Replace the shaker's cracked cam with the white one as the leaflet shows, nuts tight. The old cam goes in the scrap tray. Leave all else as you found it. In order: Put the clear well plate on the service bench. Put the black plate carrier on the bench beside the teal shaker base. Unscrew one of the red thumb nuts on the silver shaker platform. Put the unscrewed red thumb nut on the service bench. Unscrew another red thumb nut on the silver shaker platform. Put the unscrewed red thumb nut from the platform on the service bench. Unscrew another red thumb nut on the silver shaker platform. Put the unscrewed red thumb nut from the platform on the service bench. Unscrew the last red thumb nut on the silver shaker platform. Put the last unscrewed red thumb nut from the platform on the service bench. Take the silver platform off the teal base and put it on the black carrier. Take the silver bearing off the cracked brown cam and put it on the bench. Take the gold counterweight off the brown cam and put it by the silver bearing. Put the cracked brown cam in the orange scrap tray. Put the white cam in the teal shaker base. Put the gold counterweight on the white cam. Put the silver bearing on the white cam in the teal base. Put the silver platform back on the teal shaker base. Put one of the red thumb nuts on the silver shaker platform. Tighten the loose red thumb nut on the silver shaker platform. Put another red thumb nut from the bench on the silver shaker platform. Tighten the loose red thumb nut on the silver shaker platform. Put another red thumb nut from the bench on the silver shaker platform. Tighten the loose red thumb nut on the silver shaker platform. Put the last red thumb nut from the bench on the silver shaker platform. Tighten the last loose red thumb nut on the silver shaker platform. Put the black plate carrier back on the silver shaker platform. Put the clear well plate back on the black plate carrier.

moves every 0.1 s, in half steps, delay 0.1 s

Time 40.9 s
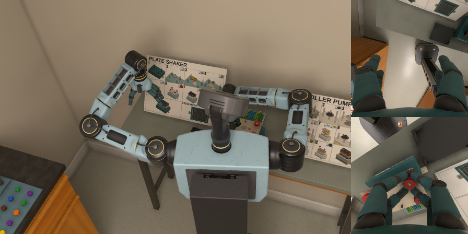C548 R516878568501600500442500582007t519488631i519511631m481511631r481489631e584815535 L427819564499600500599501488111t519566631i519434631m481434631r481566631e383800512

R501500497501642502500
R504500498500644500500
R504500498500644500500
R503498496500644500500
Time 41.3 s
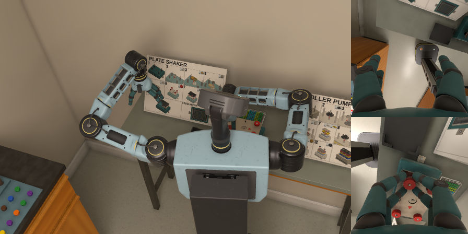C548 R516878568501600500531500595011t519487631i519514631m481514631r481487631e584815535 L427819564499600500599501488111t519566631i519434631m481434631r481566631e383800512

R501500497500644500500
R501500497500644500500
R502498499502644499500
R502498499502644499500
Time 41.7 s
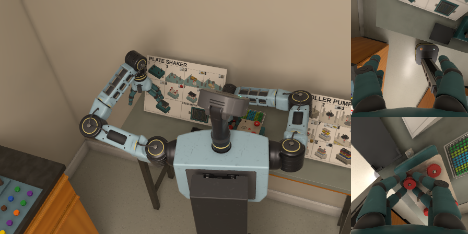C548 R516878567500600499587500549011t519487631i519514631m481514631r481487631e584816534 L427819564499600500599501488111t519566631i519434631m481434631r481566631e383800512

R503498496502644499500
R503500496500644500500
R503500496500644500500
R501500497500644500500
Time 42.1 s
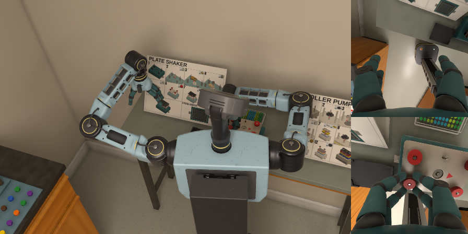C548 R516878567500600499591499458011t519487631i519514631m481514631r481487631e584818534 L427819564499600500599501488111t519566631i519434631m481434631r481566631e383800512

R501498497500644500500
R501500497500644500500
R503500496500644500500
R501500497500646500500
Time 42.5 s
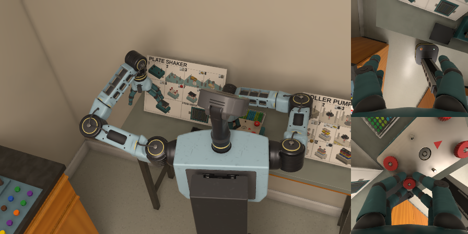C548 R515878567500600499538499408011t519487631i519514631m481514631r481487631e584820534 L427819564499600500599501488111t519566631i519434631m481434631r481566631e383800512

R501498497500644500500
R501498497500644500500
R501498497500644500500
R502498499500644500500
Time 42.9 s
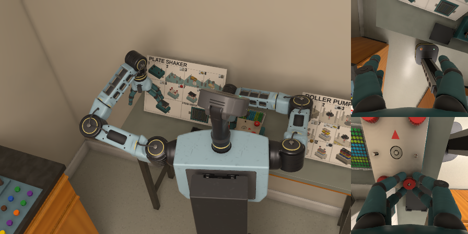C548 R515878567499600500446500416011t519487631i519514631m481514631r481487631e584822533 L427819564499600500599501488111t519566631i519434631m481434631r481566631e383800512

R504500498500644500500
R503500496500644500500e497508499
R503500496500638500500
R501500497500598500500
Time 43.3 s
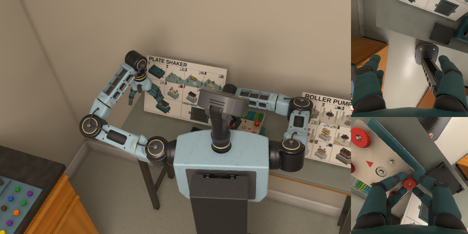C548 R515878568500600500403500474011t519487631i519514631m481514631r481487631e584824533 L427819564499600500599501488111t519566631i519434631m481434631r481566631e383800512

R501500497500552500500
hold
hold
hold
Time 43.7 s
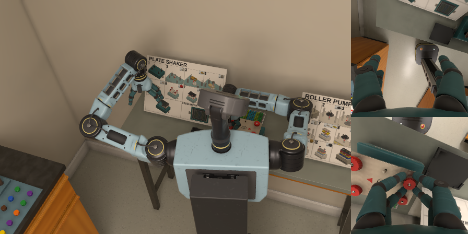C548 R515878568500600500400500506011t519487631i519514631m481514631r481487631e584825533 L427819564499600500599501488111t519566631i519434631m481434631r481566631e383800512

R502498499t500505500i500495500m500495500r500506500
hold
R502498499500498500500t500505500i500495500m500495500r500506500
Rt500505500i500495500m500495500r500506500
R501498497500496500500t500505500i500495500m500495500
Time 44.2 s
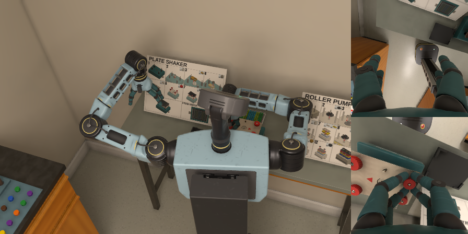C548 R515878568500600500400500506002t519492631i519509631m481509631r481492632e584824533 L427819564499600500599501488111t519566631i519434631m481434631r481566631e383800512

R501498497500494500500t500507497i500489495m500489495r500512494
R501500497500480500500t500522486i500467477m500467477r500534476
R501500497500462500500t499534473i500454454m500454455r500547453
R503498496501426502500t499532475i500456457m500456457r500545455
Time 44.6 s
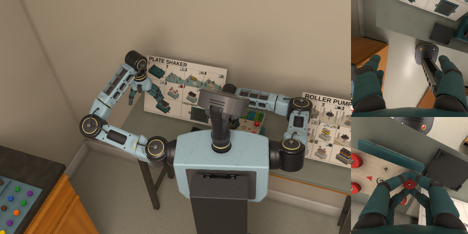C548 R515878568500600500400500496000t519498629i519504630m481505630r481495631e584824533 L427819564499600500599501488111t519566631i519434631m481434631r481566631e383800512

R504498498501392502500t499529477i500458459m500457458
R504498498500366500500t499530476i500457455m500458456r500544453
R501498497500356500500t499532472i500454448m500456450r500546446
R501498497500354500500
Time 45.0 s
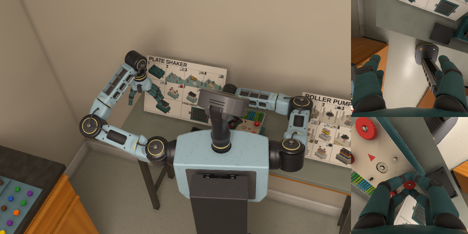C548 R515878568500600500419500441000t519498629i519505630m481503629r481496631e584823533 L427819564499600500599501488111t519566631i519434631m481434631r481566631e383800512

R501498497500354500500
R502498499500354500500
R501498497500354500500i500453447r500547445
R501498497500356500500i500453446
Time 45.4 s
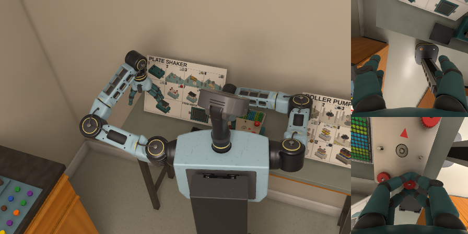C548 R515878567500600499492499400000t519499628i519506631m481503629r481496631e584821534 L427819564499600500599501488111t519566631i519434631m481434631r481566631e383800512

R501498497501356502500
R502498499501354502500
R502498499501354502500t500529475i500454447
R501498497502354499500r500548444
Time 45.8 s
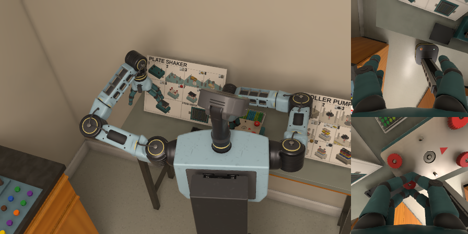C548 R516878567500600499570499428000t519501627i519505631m481503629r481495632e584819534 L427819564499600500599501488111t519566631i519434631m481434631r481566631e383800512

R501498497502354499500i500453446
R504498498500354500500
R504498498500354500500
R504498498500354500500i500453445
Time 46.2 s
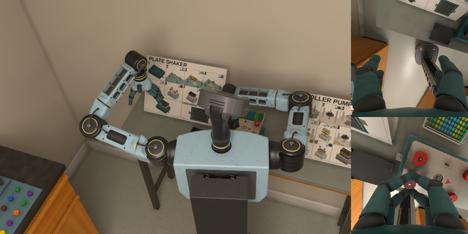C548 R516878567501600500599499516000t519501627i519506632m481503629r481495632e584817534 L427819564499600500599501488111t519566631i519434631m481434631r481566631e383800512

R502498499500354500500
R502498499498356501500
R502498499498356501500
R502498499500354500500t499528476
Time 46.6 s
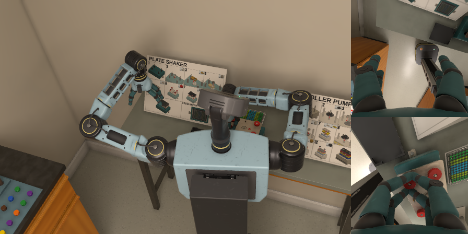C548 R516878568501600500561500579000t519501626i519507632m481503629r481495632e584816534 L427819564499600500599501488111t519566631i519434631m481434631r481566631e383800512

R502498499501354502500
R501498497501354502500
R502498499500354500500i500451444
R501498497500354500500
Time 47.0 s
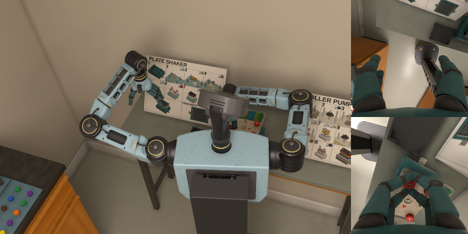C548 R516877568500600501470499596000t519501626i519507632m481503629r481495632e584815534 L427819564499600500599501488111t519566631i519434631m481434631r481566631e383800512

R501498497500362500500
R501500497500402500500
R501500497500448500500
hold
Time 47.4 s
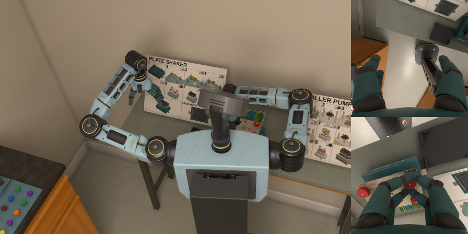C548 R516877568500600501421499561000t519501626i519507632m481503629r481495632e584814535 L427819564499600500599501488111t519566631i519434631m481434631r481566631e383800512

Rt499525481i500453452m500459458r500546452
Rt499521486i500457462m500463467r500542462
Rt499520487i500458464m500464469r500541464
R501498497500502500500t499517489i500461468m500467473r500538468
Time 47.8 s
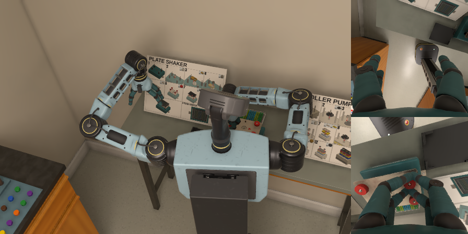C548 R516877568500600500419500558000t519501626i519508632m481503630r481495632e584814535 L427819564499600500599501488111t519566631i519434631m481434631r481566631e383800512

R501498497500506500500t500506497i500476484m500482488r500523485
R501500497500518500500t500491503i500497496m500502499r500501497
R501500497500534500500t500486504i500505498m500510501r500492499
R501498497500562500500i500505499
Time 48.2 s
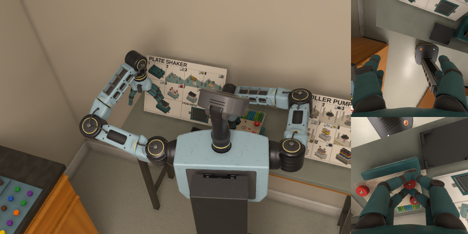C548 R516878568500600500422500563000t519498627i519509632m481505629r481493631e584814535 L427819564499600500599501488111t519566631i519434631m481434631r481566631e383800512

R501498497500598500500t499491503m500508502
R502498499500624500500
R504500498500638500500i500501500
R504500498500642500500
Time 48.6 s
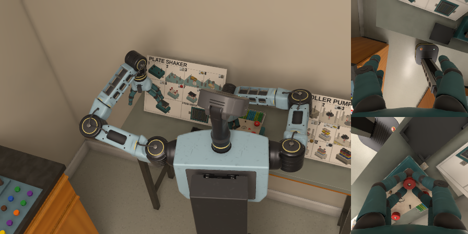C548 R516877568500600500478500598012t518486631i519513631m481514631r481487631e584815535 L427819564499600500599501488111t519566631i519434631m481434631r481566631e383800512

R503500496502644499500
R503498496502646499500e500500500
R501498497502646499500
R501498497501644502500
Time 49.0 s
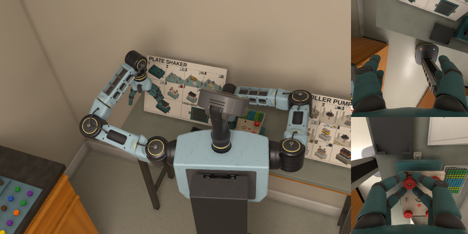C548 R516877568501600500550500587012t518486631i519514631m481514631r481486631e584816534 L427819564499600500599501488111t519566631i519434631m481434631r481566631e383800512

R501500497501644502500
R504500498500644500500
R502498499500644500500
R501498497500644500500
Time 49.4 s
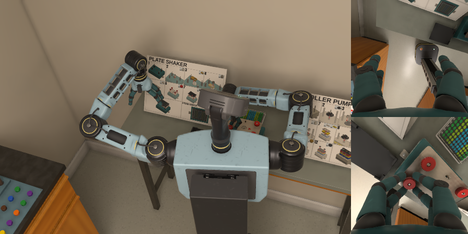C548 R516877567500600499598500520012t518486631i519514631m481514631r481486631e584817534 L427819564499600500599501488111t519566631i519434631m481434631r481566631e383800512

R501498497500644500500
R501500497500644500500
R501500497500644500500
R501500497500644500500
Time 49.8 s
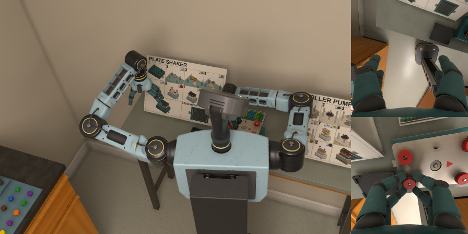C548 R516877567500600499573500431012t518486631i519514631m481514631r481486631e584819534 L427819564499600500599501488111t519566631i519434631m481434631r481566631e383800512

R501500497500644500500
R503498496500644500500
R503498496500644500500
R503498496500644500500
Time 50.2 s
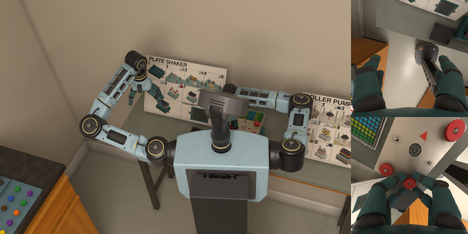C548 R515877567499600500507500400012t518486631i519514631m481514631r481486631e584820534 L427819564499600500599501488111t519566631i519434631m481434631r481566631e383800512

R501500497500644500500
R501500497500646500500
R502500499500646500500e496506500
R502500499500644500500
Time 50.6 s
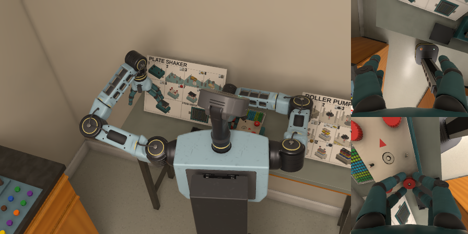C548 R515877568500600500430500429012t518486631i519514631m481514631r481486631e584822533 L427819564499600500599501488111t519566631i519434631m481434631r481566631e383800512

R501498497498644501500
R501498497498618501500
R503498496500574500500
hold
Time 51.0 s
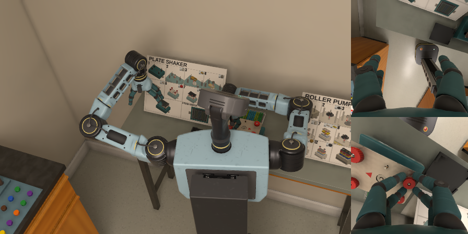C548 R515877568500600500400500498012t518486631i519514631m481514631r481486631e584823533 L427819564499600500599501488111t519566631i519434631m481434631r481566631e383799512

hold
hold
hold
Rt500506500i500495500m500495500r500505500
hold
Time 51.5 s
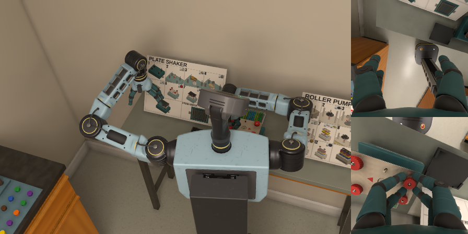C548 R515877568500600500400500506010t518487631i519513631m481513631r481487631e584824533 L427819564499600500599501488111t519566631i519434631m481434631r481566631e383799512

Rt500506500i500495500m500495500
R501498497500498500500t500506500i500495500m500495500r500505500
R501498497500496500500i500495500m500495500r500505500
R501500497500492500500t500502499i500499500m500498499r500501500
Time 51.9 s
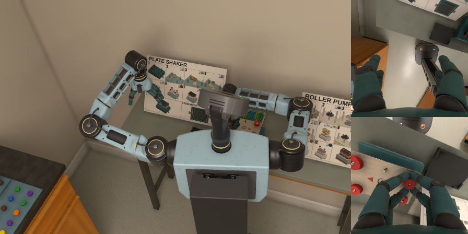C548 R515877568500600500400500505000t518493632i519508631m481508631r481492631e584824533 L427819564499600500599501488111t519566631i519434631m481434631r481566631e383799512

R502500499501480502500t500516491i500478487m500477487r500522487
R501500497501462502500t500529479i500461467m500460466r500539467
R501498497500426500500t500537468i500453447m500453448r500546448
R501498497500392500500i500454448r500545449
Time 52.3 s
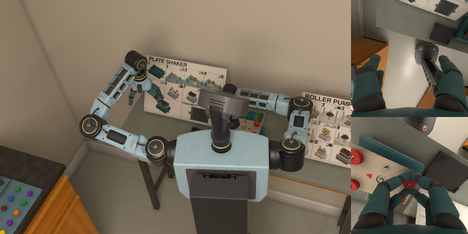C548 R515878568499600500400499491000t519496630i519505630m481505630r481495630e584824533 L427819564499600500599501488111t519566631i519434631m481434631r481566631e383799512

R501496497500368500500t500535470i500455449m500455449r500545450
R501496497500358500500t500533472i500456451m500457451r500543452
R501498497500354500500
R501498497500354500500i500456450m500456450
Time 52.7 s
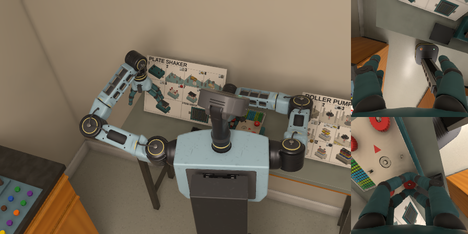C548 R515878568499600500434499425000t519498629i519504630m481503630r481497629e584822533 L427819564499600500599501488111t519566631i519434631m481434631r481566631e383800512

R501498497500354500500
R501498497500354500500
R503498496500354500500i500455449
R503498496501354502500r500543451
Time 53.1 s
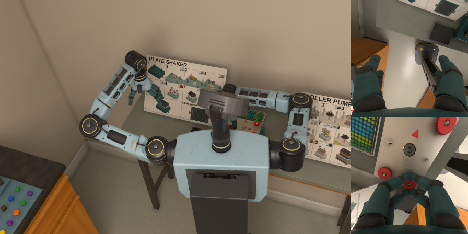C548 R515878567500600499513499401000t519498629i519505630m481503630r481498629e584820534 L427819564499600500599501488111t519566631i519434631m481434631r481566631e383799512

R503498496501356502500r500542452
R503500496500356500500t499529475m500456449
R503500496500354500500
R504500498500354500500i500454447
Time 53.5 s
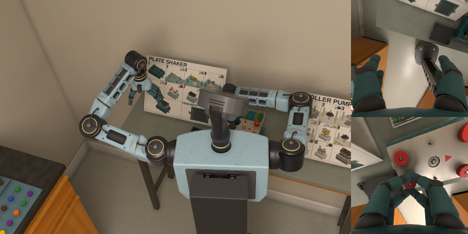C548 R516877567500600499583499444000t520501627i519505631m481504630r481498629e584818534 L427819564499600500599501488111t519566631i519434631m481434631r481566631e383799512

R504498498501354502500
R504498498501354502500m500455448
R504500498500354500500
R504500498500354500500
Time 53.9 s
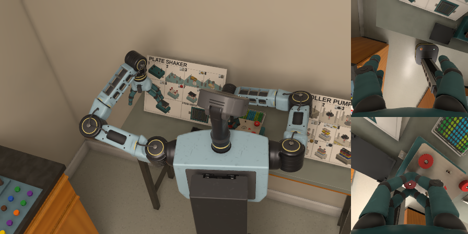C548 R516877567500600500596500527000t520501627i519506631m481505631r481498629e584817534 L427819564499600500599501488111t519566631i519434631m481434631r481566631e383799512

R504500498500356500500
R502498499500356500500i500453446
R502498499500354500500m500454447
R503500501500354500500
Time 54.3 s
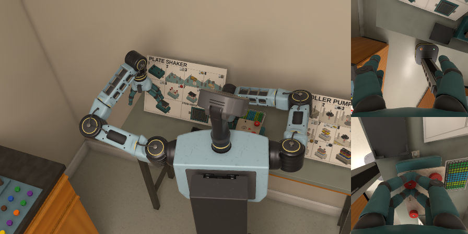C548 R516877568501600500534499594000t520501627i519507632m481506631r481498629e584815534 L427819564499600500599501488111t519566631i519434631m481434631r481566631e383799512

R503500501500354500500
R502500499500354500500
R502498499500354500500i500452445
R501498497498362501500
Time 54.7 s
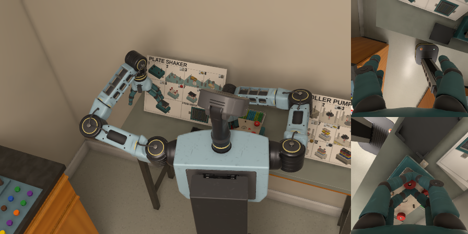C548 R516877568501600501451499587000t520501627i519508632m481506631r481498629e584814535 L427819564499600500599501488111t519566631i519434631m481434631r481566631e383799512

R499498498498402501500
R499500498500448500500
hold
hold
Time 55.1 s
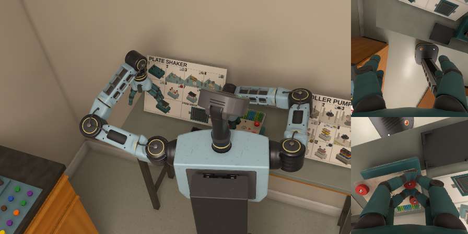C548 R516877568500600500419500559000t520501627i519508632m481506631r481498629e584814535 L427819564499600500599501488111t519566631i519434631m481434631r481566631e383799512

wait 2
R501498497500504500500t499526479i500454452m500456453r500540458
R501498497500512500500t499512492i500468476m500470477r500525481
R501498497500528500500t499493502i500494495m500497496r500500498
R501500497500548500500t499486504i500505499m500508500r500489502
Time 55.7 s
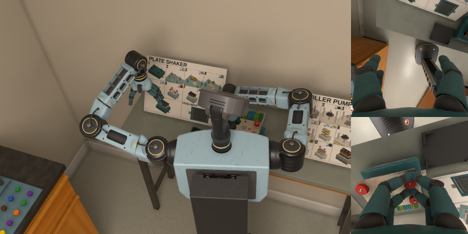C548 R516877568500600501420500559000t520501627i519508632m481506631r481497629e584814535 L427819564499600500599501488111t519566631i519434631m481434631r481566631e383800512

R501500497500582500500t499487504m500507500
R501500497501612502500i500505500
R503498496501634502500r500494501
R503498496500642500500r500498501
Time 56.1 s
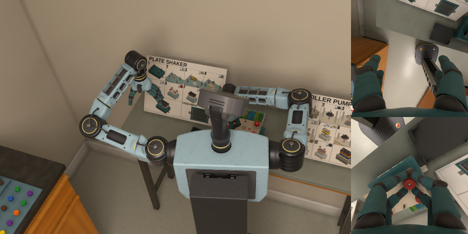C548 R516877568500600500450500587009t519487631i519512631m481512631r481488630e584814535 L427819564499600500599501488111t519566631i519434631m481434631r481566631e383799512

R503498496500644500500
R502500499500644500500
R502500499500644500500e500500500
R502500499500644500500
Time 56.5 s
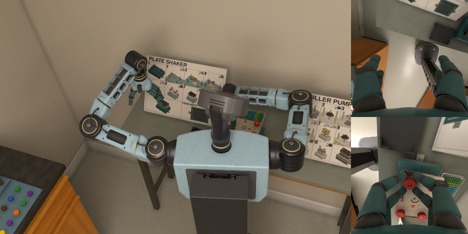C548 R516877568501600500531500595011t519486631i519513631m481513631r481486631e584816534 L427819564499600500599501488111t519566631i519434631m481434631r481566631e383799512

R503498496502644499500
R503498496502644499500
R501500497502644499500
R502500499500644500500
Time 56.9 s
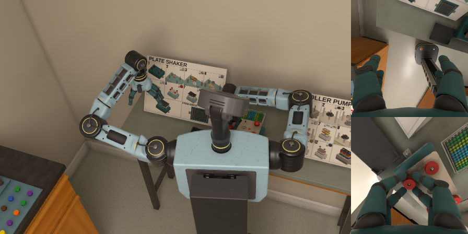C548 R517877567501600500592499540011t519486631i519513631m481513631r481486631e584816534 L427819564499600500599501488111t519566631i519434631m481434631r481566631e383800512

R501500497500644500500
R503500496500644500500
R503500496500644500500
R501498497500644500500
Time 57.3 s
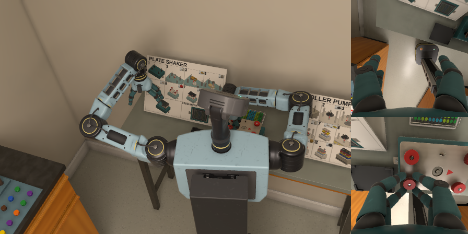C548 R516878567500600499586499448011t519486631i519513631m481513631r481486631e584818534 L427819564499600500599501488111t519566631i519434631m481434631r481566631e383800512

R501498497500644500500
R501498497500646500500
R501500497500646500500
R501500497500644500500
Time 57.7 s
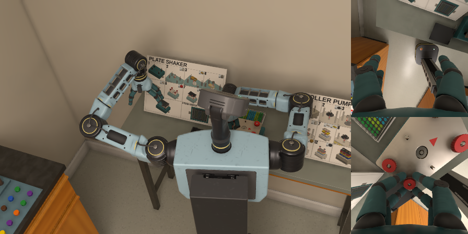C548 R515877567500600499528499404011t519486631i519513631m481513631r481486631e584819534 L427819564499600500599501488111t519566631i519434631m481434631r481566631e383800512

R501498497500644500500
R501498497500644500500
R501500497500644500500
R501500497500644500500
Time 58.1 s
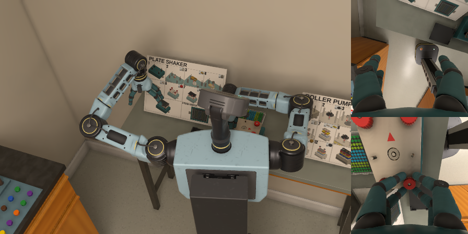C548 R515877567499600500446499416011t519486631i519513631m481513631r481486631e584821533 L427819564499600500599501488111t519566631i519434631m481434631r481566631e383800512

R502500499500644500500
R504498498500636500500
R504498498500598500500
R503498496500552500500
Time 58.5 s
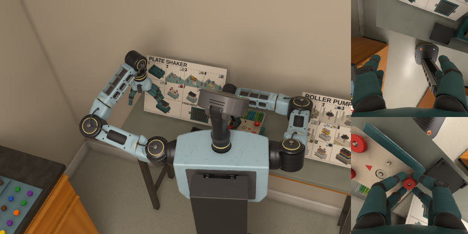C548 R515877568499600500401500484011t519486631i519513631m481513631r481486631e584824533 L427819564499600500599501488111t519566631i519434631m481434631r481566631e383800512

R501500497
hold
hold
hold
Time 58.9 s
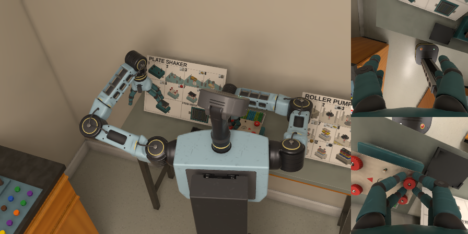C548 R515877568500600500400500506011t519486631i519513631m481513631r481486631e584824533 L427819564499600500599501488111t519566631i519434631m481434631r481566631e383800512

Rt500505500i500495500m500495500r500506500
hold
R503498496500498500500t500505500r500506500
Rt500505500i500495500m500495500r500506500
R503498496500496500500t500505500i500495500m500495500
